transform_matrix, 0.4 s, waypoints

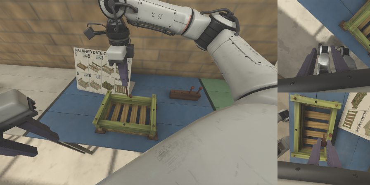R 446 -136 1051, 0 -1 -100, 82 -58 0, 16. L 327 168 1038, 0 0 -100, 26 -97 0, 42. Base. Camera 139 -38 1331, 58 -32 -75, -48 -88 0
right matrix: 0.577 0.817 -0.005 0.446 0.817 -0.577 -0.007 -0.136 -0.009 0.000 -1.000 1.051; gripper: 0.016
left matrix: 0.966 0.260 0.002 0.327 0.260 -0.966 -0.004 0.168 0.001 0.004 -1.000 1.038; gripper: 0.042
base: 0.000 0.000 0.000

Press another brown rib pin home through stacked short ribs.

right matrix: 0.576 0.817 0.001 0.477 0.817 -0.576 -0.002 -0.002 -0.001 0.002 -1.000 1.039; gripper: 0.000
left matrix: 0.966 0.260 0.001 0.327 0.260 -0.966 -0.005 0.168 0.000 0.006 -1.000 1.038
